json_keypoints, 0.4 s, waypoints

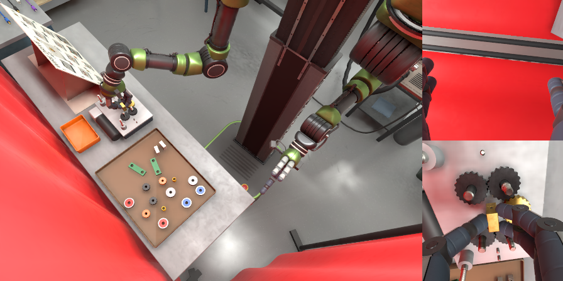R 451 -429 927, -5 3 -100, -99 13 5, 7, tips 0 -12 144, 12 12 147, -12 12 147. L 360 215 1071, 100 0 7, 7 0 -100, 126, tips 0 75 145, 12 -74 147, -12 -74 147. Base. Camera 694 193 1857, -36 -24 -90, -67 74 7
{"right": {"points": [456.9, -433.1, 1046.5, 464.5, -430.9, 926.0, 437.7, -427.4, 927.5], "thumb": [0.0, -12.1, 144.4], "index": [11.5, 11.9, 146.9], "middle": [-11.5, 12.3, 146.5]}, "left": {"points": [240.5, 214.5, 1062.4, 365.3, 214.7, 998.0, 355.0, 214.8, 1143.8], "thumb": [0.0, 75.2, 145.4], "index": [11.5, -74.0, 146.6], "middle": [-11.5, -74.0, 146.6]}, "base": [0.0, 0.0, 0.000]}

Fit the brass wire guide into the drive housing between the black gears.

{"right": {"points": [456.2, -434.0, 1052.0, 467.8, -432.5, 931.4, 434.4, -428.2, 932.9], "thumb": [0.0, -15.6, 144.9], "index": [11.5, 16.2, 147.2], "middle": [-11.5, 16.6, 146.8]}, "left": {"points": [239.7, 214.8, 1062.0, 364.7, 214.9, 997.9, 354.1, 215.2, 1143.6], "index": [11.5, -74.1, 146.5], "middle": [-11.5, -74.1, 146.5]}, "base": [-0.1, 0.0, 0.000]}
